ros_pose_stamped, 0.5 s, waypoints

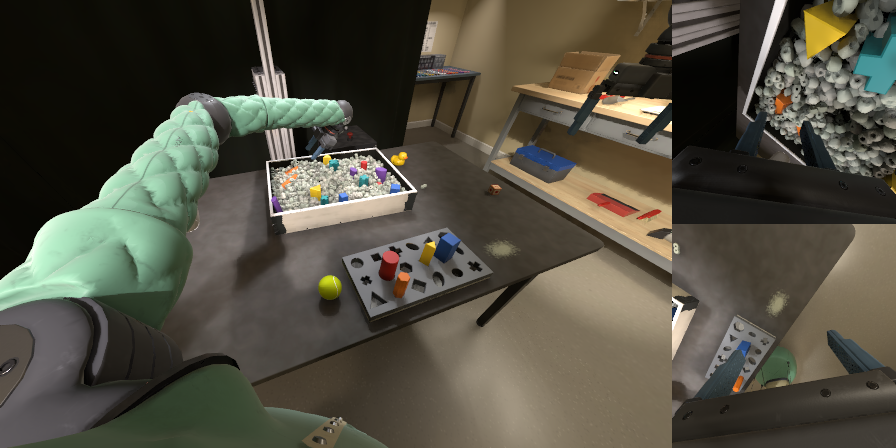R 834 -304 399, 0 0 -100, 0 -100 0, 110. L 948 517 153, -21 59 -78, -53 -74 -42, 45. Base. Head 24 42. Camera 141 34 588, 67 30 -68, 41 -91 -1
right_pose: {position: {x: 0.8342, y: -0.3040, z: 0.3992}, orientation: {x: 1.000, y: 0.000, z: -0.001, w: 0.000}}
right_gripper: {position: 0.1100}
left_pose: {position: {x: 0.9478, y: 0.5169, z: 0.1532}, orientation: {x: -0.914, y: 0.234, z: 0.184, w: 0.276}}
left_gripper: {position: 0.0451}
base: {forward: 0.0000, left: 0.0000, turn_left: 0.000}
head: {pan: 0.423, tilt: 0.736}

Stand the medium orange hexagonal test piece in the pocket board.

right_pose: {position: {x: 0.8344, y: -0.3028, z: 0.3993}, orientation: {x: 1.000, y: 0.000, z: -0.001, w: 0.000}}
left_pose: {position: {x: 0.9236, y: 0.5857, z: 0.0593}, orientation: {x: -0.921, y: 0.238, z: 0.156, w: 0.266}}
left_gripper: {position: 0.0449}
base: {forward: 0.0001, left: -0.0001, turn_left: 0.000}
